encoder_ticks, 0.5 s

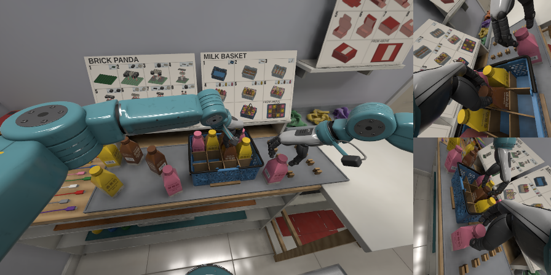R joints 78 91 -72 129 91 -50 -6, 408 -317 142, 0 0 -100, 74 67 0, 46, tips 15 16 125, 21 77 125, 4 77 125. L joints 100 -3 -94 79 68 -54 34, 508 -167 145, 6 0 -100, -57 82 -3, 22, tips 15 -27 124, 21 -65 126, 4 -63 125. Torso joints 258. Camera 169 -15 516, 71 -13 -69, -18 -98 0
2933,3089,1223,3511,3087,1485,1979,46,15,16,125,21,77,125,4,77,125,3186,2015,978,2942,2826,1438,2431,22,15,-27,124,21,-65,126,4,-63,125,258

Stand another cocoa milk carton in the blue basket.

2933,3089,1223,3511,3086,1485,1979,46,15,17,124,21,77,125,4,77,125,3186,2015,979,2942,2826,1438,2431,33,15,-20,124,22,-72,126,4,-71,125,258
